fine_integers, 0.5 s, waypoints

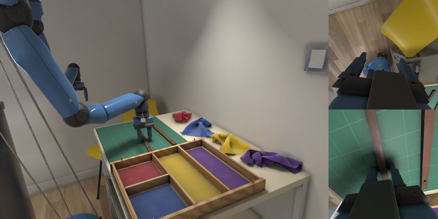R 495 -38 805, 0 0 -100, 99 -11 0, 40. L 245 639 905, 0 1 -100, 92 -39 0, 94. Base. Camera 195 -1021 1286, 37 88 -31, 91 -41 -7
49476,-3806,80505,23434,20901,25,4005,24480,63889,90496,-26104,-17346,-47,9400,0,0,0

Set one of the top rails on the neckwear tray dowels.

49481,-3796,80383,23429,20895,70,0,24515,63897,90491,-26103,-17345,-41,9400,6,14,2
